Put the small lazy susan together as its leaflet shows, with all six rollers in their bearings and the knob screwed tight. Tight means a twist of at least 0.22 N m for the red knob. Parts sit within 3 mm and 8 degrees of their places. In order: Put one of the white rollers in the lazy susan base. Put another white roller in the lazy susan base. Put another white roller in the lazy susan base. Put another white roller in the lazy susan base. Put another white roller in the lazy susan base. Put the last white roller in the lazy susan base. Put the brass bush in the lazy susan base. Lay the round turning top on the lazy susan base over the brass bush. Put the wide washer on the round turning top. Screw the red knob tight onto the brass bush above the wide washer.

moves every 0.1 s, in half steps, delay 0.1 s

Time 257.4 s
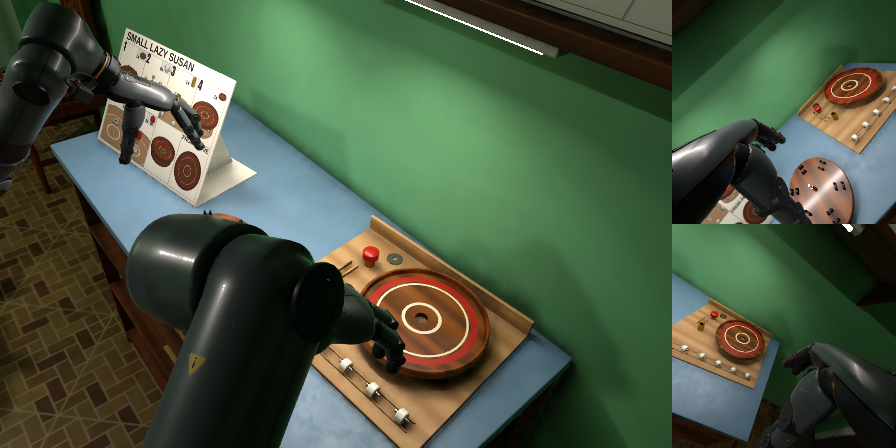C541 R499609325500600500586500550096t517487622i529606624m506607625r482607621e458599235 L432619434500600500414500449096t517513622i529394623m506393625r482393621e349636433

hold
B504500501
B514500504
B527500508
B540500512
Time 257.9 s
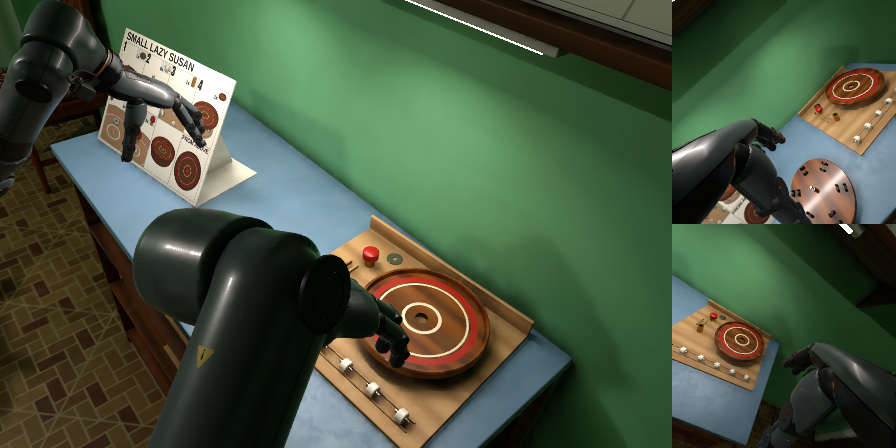C541 R501608327501600500586499551096t517487622i529606624m506607625r482607621e460599237 L433618436500600500414500449096t517513622i529394623m506393625r482393621e351636435

B550501515
B557501517
B561501517
B560501516
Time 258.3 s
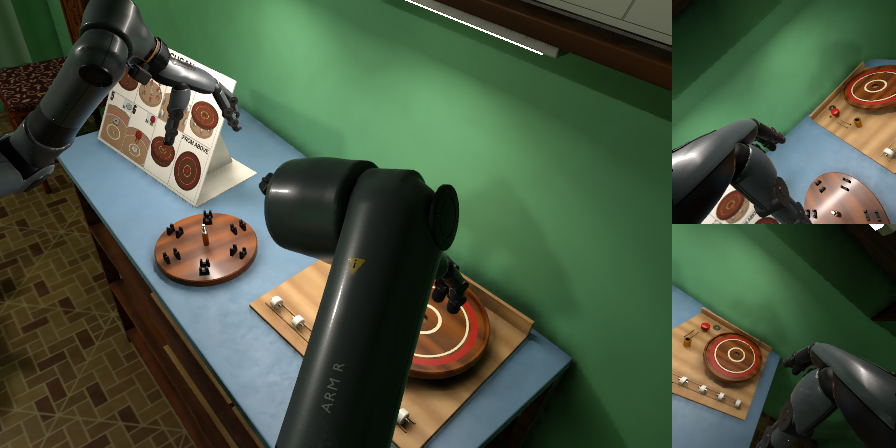C541 R520609347500600500584500555096t517487622i529606624m506607625r482607621e481599252 L448619452500600500417500445096t517513622i529394623m506393625r482393621e363636445

B557501516
B550501513
B540500510
B527500507
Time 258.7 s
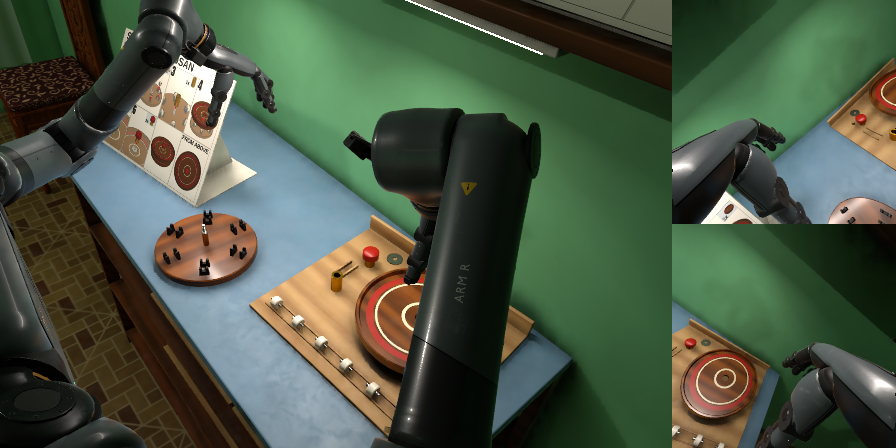C541 R539609367500600500581500559096t517487622i529606623m506607625r482607621e504599271 L462619469499600500419499441096t517513622i529394623m506393625r482393621e377636459

B513500504
hold
hold
hold
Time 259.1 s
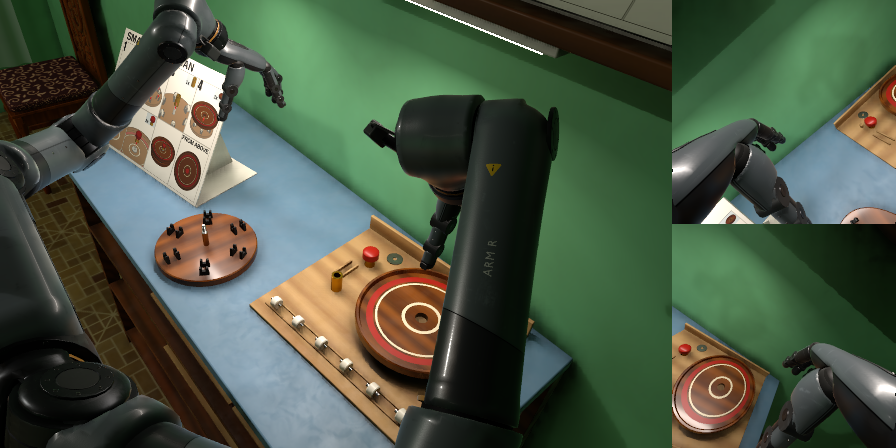C541 R542609371500600500580500559096t517487622i529606623m506607625r482607621e511599278 L464619472500600500420499440096t517513622i529394623m506393625r482393621e382636463

hold
hold
hold
hold
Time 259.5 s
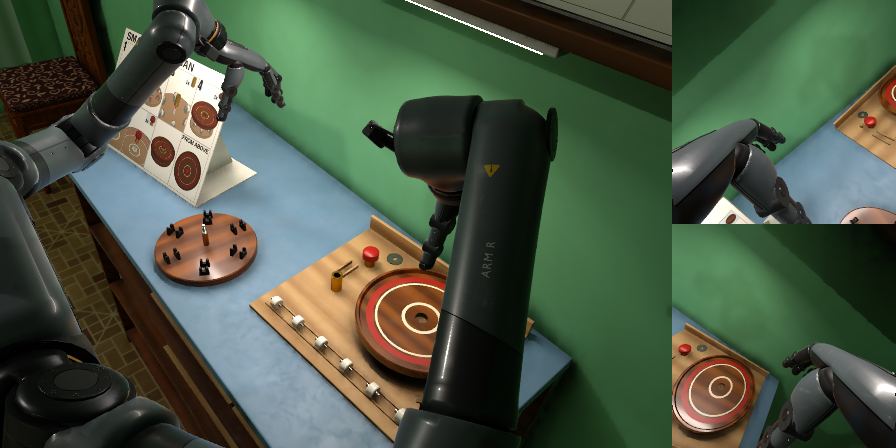C541 R542609371500600500580500559096t517487622i529606623m506607625r482607621e511599277 L464619473500600500420499440096t517513622i529394623m506393625r482393621e381636463

hold
Lm500503500
Lm500519498r501513502
Lm500547484r504545493
